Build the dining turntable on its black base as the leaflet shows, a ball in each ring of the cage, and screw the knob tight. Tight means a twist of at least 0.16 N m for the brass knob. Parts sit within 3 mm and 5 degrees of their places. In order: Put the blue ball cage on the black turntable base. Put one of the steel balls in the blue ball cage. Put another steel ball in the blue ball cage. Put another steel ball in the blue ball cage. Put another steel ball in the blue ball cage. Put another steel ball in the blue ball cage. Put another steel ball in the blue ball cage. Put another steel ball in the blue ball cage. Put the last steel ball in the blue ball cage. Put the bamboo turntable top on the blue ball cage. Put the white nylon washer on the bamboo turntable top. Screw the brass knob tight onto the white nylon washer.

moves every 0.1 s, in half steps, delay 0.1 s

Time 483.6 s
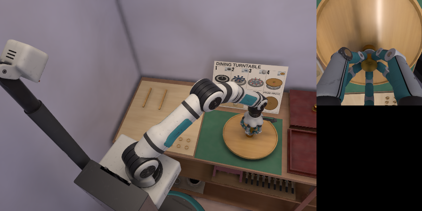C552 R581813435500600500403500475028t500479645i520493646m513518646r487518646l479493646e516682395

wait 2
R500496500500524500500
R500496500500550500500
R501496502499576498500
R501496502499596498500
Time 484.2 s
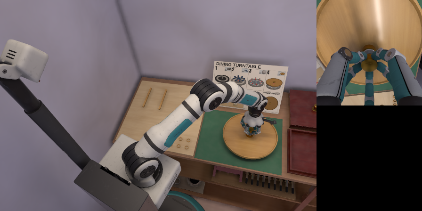C552 R581813435499600500400499492028t500479645i520493646m513518646r487519646l479494646e516682395

R501496502500604500500
R500496500500606500500i484508491m489485491r508482490l515506492
R498496501502606499500
R499496503502606499500
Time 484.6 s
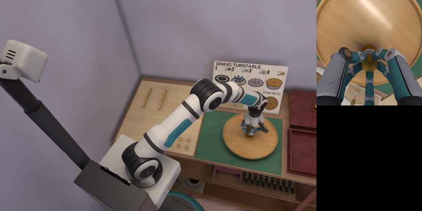C552 R581813435499600499422500562028t500479645i520493646m514518646r488519646l479494646e516682395

R501496502500606500500
R501496502500606500500
R501496502499606498500
R503496501499608498500i484509490m489486491
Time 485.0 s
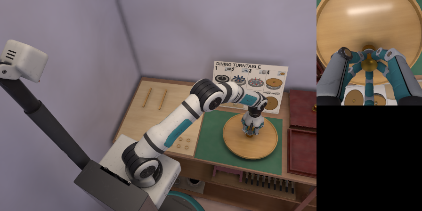C552 R581813435499600500489500599028t500479646i521493646m513517646r487518646l479493646e516682395

R503496501500608500500
R503496501502606499500
R503496501502606499500
R503496501500606500500
